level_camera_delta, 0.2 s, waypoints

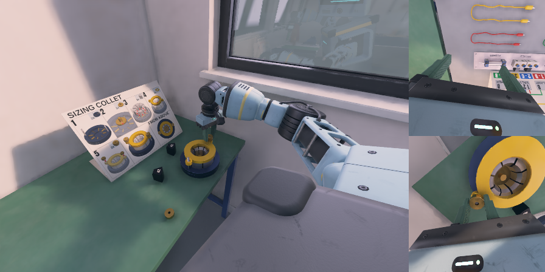R 23 443 562, 0 100 0, -78 0 -63, 31. L -630 235 -277, 0 100 0, -71 0 -71, 110. Base. Head -45 38. Camera 541, 0 62 79, 100 0 0

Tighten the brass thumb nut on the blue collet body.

R501500500500553500469 L500500500 B500500500
